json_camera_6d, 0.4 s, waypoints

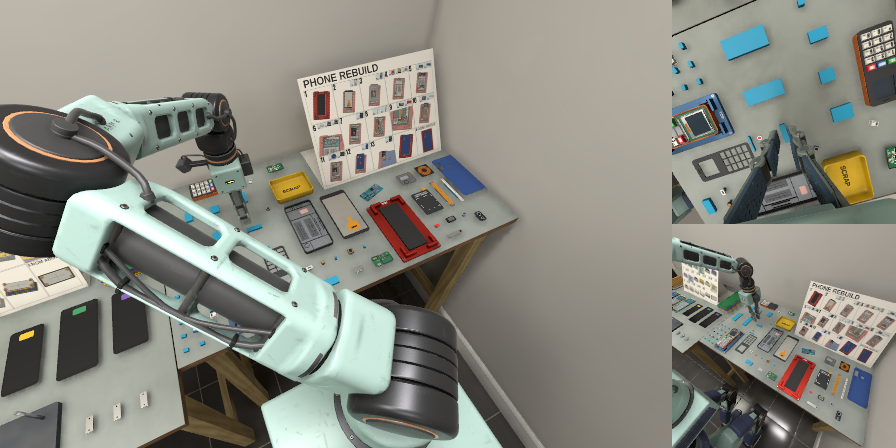R -230 -25 777, 1 62 78, -36 -73 58, 18. Base. Camera 660, 0 -62 -78
{"arm": {"position": [-0.230, -0.025, 0.777], "rotation": [-0.932, 0.286, -0.222, -0.362, -0.728, 0.582], "gripper": 0.018}, "base": [0.000, 0.000, 0.000]}

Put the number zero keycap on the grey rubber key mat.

{"arm": {"position": [-0.240, -0.075, 0.823], "rotation": [-0.664, 0.584, -0.467, -0.748, -0.520, 0.413], "gripper": 0.018}, "base": [0.000, 0.000, 0.000]}
